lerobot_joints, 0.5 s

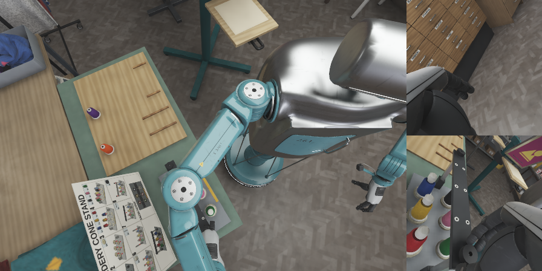R joints 101 43 -112 68 116 -109 -156, 448 -356 188, 0 1 -100, -100 0 0, 30, tips 15 24 124, 21 70 126, 4 69 125. L joints -32 53 -8 128 7 -48 48, 294 325 -14, 0 0 -100, -100 0 0, 96, tips 15 12 123, 21 -106 124, 4 -106 125. Torso joints 356. Base. Camera 314 -357 928, -31 -3 -95, -2 100 -3
{"right_j1.pos": 101.3, "right_j2.pos": 42.6, "right_j3.pos": -112.3, "right_j4.pos": 68.3, "right_j5.pos": 116.4, "right_j6.pos": -108.8, "right_j7.pos": -156.2, "right_grip.pos": 32, "right_thumb_x.pos": 15.0, "right_thumb_y.pos": 24.0, "right_thumb_z.pos": 124.5, "right_index_x.pos": 20.8, "right_index_y.pos": 69.6, "right_index_z.pos": 125.8, "right_middle_x.pos": 3.8, "right_middle_y.pos": 69.3, "right_middle_z.pos": 125.3, "left_j1.pos": -31.7, "left_j2.pos": 52.7, "left_j3.pos": -7.8, "left_j4.pos": 128.1, "left_j5.pos": 6.8, "left_j6.pos": -48.1, "left_j7.pos": 48.4, "left_grip.pos": 100, "left_thumb_x.pos": 15.2, "left_thumb_y.pos": 11.9, "left_thumb_z.pos": 123.1, "left_index_x.pos": 21.2, "left_index_y.pos": -105.6, "left_index_z.pos": 124.3, "left_middle_x.pos": 4.1, "left_middle_y.pos": -106.2, "left_middle_z.pos": 125.3, "t1.pos": 356.0, "forward.pos": 0.0, "left.pos": 0.0, "turn_left.pos": 0.0}

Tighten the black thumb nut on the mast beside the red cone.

{"right_j1.pos": 102.2, "right_j2.pos": 41.8, "right_j3.pos": -112.9, "right_j4.pos": 72.3, "right_j5.pos": 110.5, "right_j6.pos": -109.9, "right_j7.pos": -164.5, "right_grip.pos": 32, "right_thumb_x.pos": 14.8, "right_thumb_y.pos": 24.2, "right_thumb_z.pos": 124.5, "right_index_x.pos": 20.8, "right_index_y.pos": 69.6, "right_index_z.pos": 125.8, "right_middle_x.pos": 3.9, "right_middle_y.pos": 69.4, "right_middle_z.pos": 125.3, "left_j1.pos": -31.7, "left_j2.pos": 52.6, "left_j3.pos": -7.9, "left_j4.pos": 128.1, "left_j5.pos": 6.7, "left_j6.pos": -48.0, "left_j7.pos": 48.3, "left_grip.pos": 100, "left_thumb_x.pos": 15.2, "left_thumb_y.pos": 11.9, "left_thumb_z.pos": 123.1, "left_index_x.pos": 21.2, "left_index_y.pos": -105.6, "left_index_z.pos": 124.3, "left_middle_x.pos": 4.1, "left_middle_y.pos": -106.1, "left_middle_z.pos": 125.3, "t1.pos": 356.4, "forward.pos": 0.0, "left.pos": 0.0, "turn_left.pos": 0.0}
